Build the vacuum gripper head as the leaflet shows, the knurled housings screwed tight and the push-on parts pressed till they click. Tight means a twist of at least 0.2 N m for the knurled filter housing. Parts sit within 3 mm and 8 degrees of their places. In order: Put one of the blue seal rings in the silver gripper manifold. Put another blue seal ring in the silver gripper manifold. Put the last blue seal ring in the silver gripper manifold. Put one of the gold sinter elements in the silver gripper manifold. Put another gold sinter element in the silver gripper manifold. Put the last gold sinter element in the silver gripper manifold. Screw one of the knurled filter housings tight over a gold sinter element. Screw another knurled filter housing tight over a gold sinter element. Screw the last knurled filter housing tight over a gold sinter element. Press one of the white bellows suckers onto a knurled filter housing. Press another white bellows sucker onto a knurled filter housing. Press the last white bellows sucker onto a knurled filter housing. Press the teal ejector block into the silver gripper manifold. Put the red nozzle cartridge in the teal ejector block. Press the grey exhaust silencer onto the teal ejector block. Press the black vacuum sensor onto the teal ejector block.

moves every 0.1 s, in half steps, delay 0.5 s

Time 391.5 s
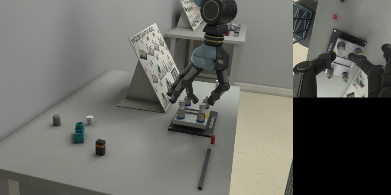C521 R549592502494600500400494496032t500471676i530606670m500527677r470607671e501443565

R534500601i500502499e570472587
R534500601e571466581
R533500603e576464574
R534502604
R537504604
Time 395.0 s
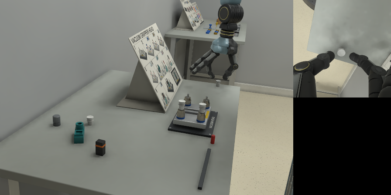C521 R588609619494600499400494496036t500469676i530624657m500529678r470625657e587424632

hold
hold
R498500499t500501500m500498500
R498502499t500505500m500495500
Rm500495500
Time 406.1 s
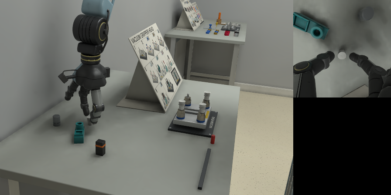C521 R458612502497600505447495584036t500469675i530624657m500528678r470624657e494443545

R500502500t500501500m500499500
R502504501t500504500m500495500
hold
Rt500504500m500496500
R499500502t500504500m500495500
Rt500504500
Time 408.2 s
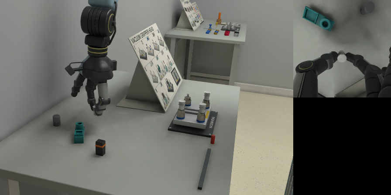C521 R465604501496600505447494584015t500479674i530614665m500517677r470615665e494433545

R609464505i500495502r500496502
R608466514r500495502
R605472526501502498500i500497501
R600478544500504500500i500496502e530506575
R595484560e538510587
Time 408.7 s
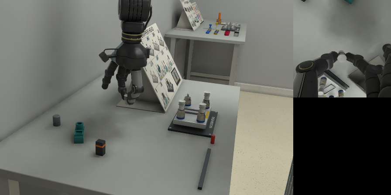C521 R491592499496600505448494585014t500479675i530603673m500517677r470602673e496421549

R586492576499502497500e548514591
R576502584499502497500e551512589
R563512590e555514587
R553518590500502500500
R543526584
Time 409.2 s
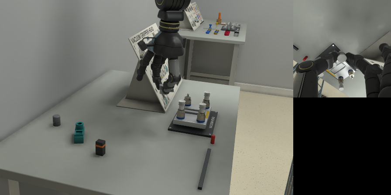C521 R518584504496600505451494587014t500479675i530597675m500517677r470595676e502419563

R533532567501502498500
R518536538
R507536514
R501524503
hold
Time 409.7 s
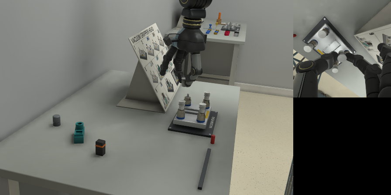C521 R537585526497600505452494587014t500479675i530594677m500517677r470595676e516423586

hold
hold
R500502500
R500504500
R500508500
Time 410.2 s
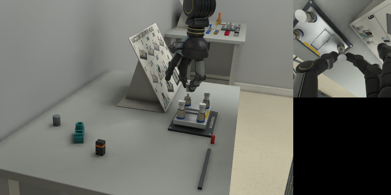C521 R542593535498600505453495588014t500479675i530594677m500517677r470595676e521429594

R498510499
R498510499
R500510500
R502510501
R501512498499500502500
R501512498
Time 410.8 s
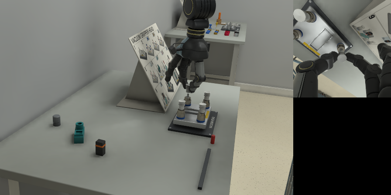C521 R542594535498600505453494588014t500479675i530594677m500517677r470595676e521430594

R500512500
R498512499
R498512499
R498512499
R500500500
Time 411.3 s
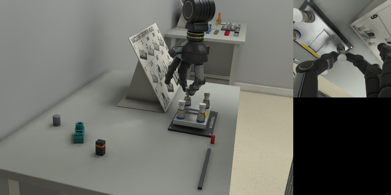C521 R542597535497600505453494588014t500479675i530594677m500517677r470595676e521433594

hold
R498502499
hold
hold
hold
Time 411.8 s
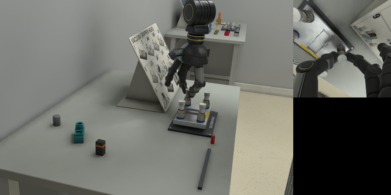C521 R542599535497600505453494588014t500480674i530594677m500517677r470595676e521435594

R498500499t500515494m500477490
R498498499t500503499m500496499
Rt500499500m500500501
Rm500500499
Rt500499499m500500499
R500496500t500499500m500500499
R500486500t500496500m500503500
R498474499t500491500i500514493m500509500r500514493
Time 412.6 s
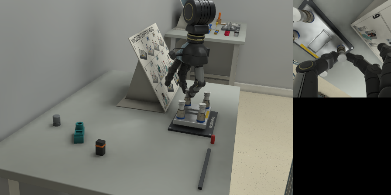C521 R542598535497600505453494588017t500478675i530594677m500518678r470595676e521435594

R495462489501502498500t500488500i500519489m500514500r500517491
R489456476t500487501i500518489m500514501r500517490
R474458452501504496500t500487501i500515489m500512501r500516489
R465464429501508496500t500487501i500513490m500511501r500513490e453468433
R454472414502510494500t500488500m500511500r500509493e446476419
R445478409502510494500t500488500i500505496m500511500r500504497e445480409
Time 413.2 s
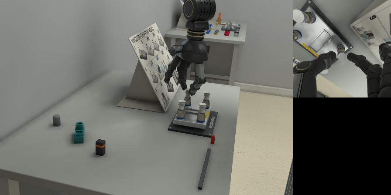C521 R541595535497600505453494588030t500472675i530602673m500525677r470602673e521432594

R434486411501510496500t500488500i500502498m500511500r500504496e447478405
R426492416499512497500t500492500m500508500r500502498
R419500427499510497500
R411506439501510496500e468488421
R404512446501510496500
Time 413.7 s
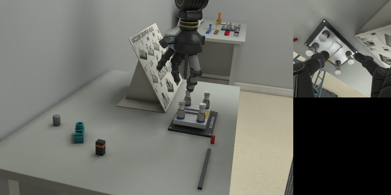C521 R533585519501600506458495591067t500454676i530623658m500544678r470622660e511423580

R400516451498510496500
R398518459498510496500
R397520463499510497500e485528471
R397522463499510497500e488542482
R399524465499510497500e488554485
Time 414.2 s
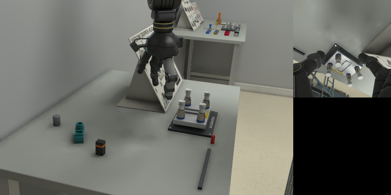C521 R512585500505600507467495594085t500445676i530624657m500553678r470624657e500418557

R398524466499510497500
R400524470501508498500
R402528471499508497500
R406532472498508499500
R418532475498508499500
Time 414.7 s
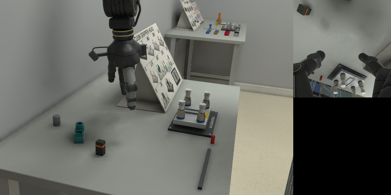C521 R486590489510599505476497597085t500444676i530624657m500553678r470624657e495423546

R432530479500506500500
R452530485500504500500
R469530492500504500500
R486518496
R496506499
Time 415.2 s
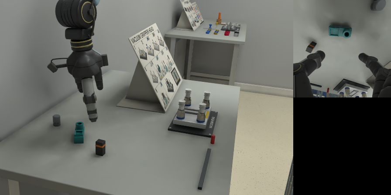C521 R461597481514599504484498599085t500444676i530624657m500553678r470624657e493440542

hold
hold
R502510501
R504524501
R506534502
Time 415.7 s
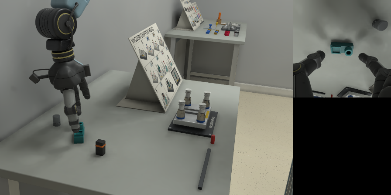C521 R451604478516599503487499599085t500444676i530624657m500553678r470624657e492452537

R506536502
R505534503
R506530502
R506522502
R503514499
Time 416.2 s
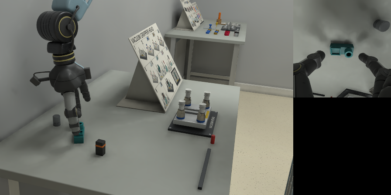C521 R452607478515599503487498599085t500444676i530624657m500553678r470624657e492454536

hold
R500502500
hold
hold
R501502498t500503500m500497500
